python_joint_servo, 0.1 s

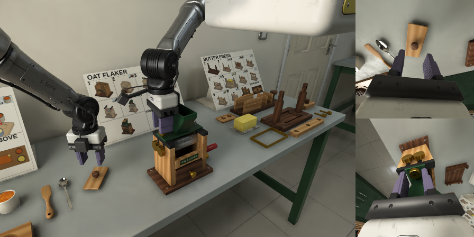R joints 79 -10 -124 101 -109 61 -146, 285 114 1053, 0 0 -100, 100 -10 0, 32. L joints 70 43 -128 93 -116 41 -149, 411 298 936, 0 0 -100, -59 -81 0, 44. Torso joints 701. Base. Camera -189 381 1349, 74 -50 -45, -56 -83 -1
right.servo_j([1.379, -0.171, -2.172, 1.759, -1.897, 1.067, -2.540])
right.gripper.move(0.032)
left.servo_j([1.222, 0.759, -2.237, 1.623, -2.024, 0.723, -2.605])
left.gripper.move(0.044)
torso.move(0.701)
base.move(0.000, 0.000, 0.000)

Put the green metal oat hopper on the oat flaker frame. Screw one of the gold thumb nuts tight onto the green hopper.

right.servo_j([1.389, -0.178, -2.182, 1.760, -1.890, 1.054, -2.631])
